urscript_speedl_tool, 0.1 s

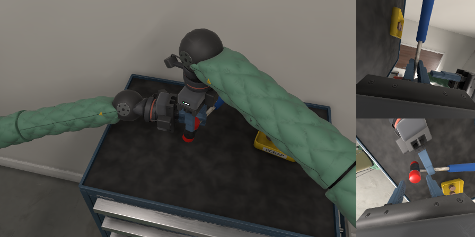R 45 633 524, 0 100 -1, 49 1 87, 54. L 64 690 567, 97 0 -24, 0 -100 1, 10. Camera 817, 0 77 64, 100 0 0

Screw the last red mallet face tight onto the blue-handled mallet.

speedl(in_tool([-0.026, 0.018, -0.113, 0.02, -0.05, 0.00]), a=5) # right
rq_move(129) # right
speedl(in_tool([-0.006, 0.004, -0.002, 0.00, 0.00, 0.00]), a=5) # left
rq_move(254) # left
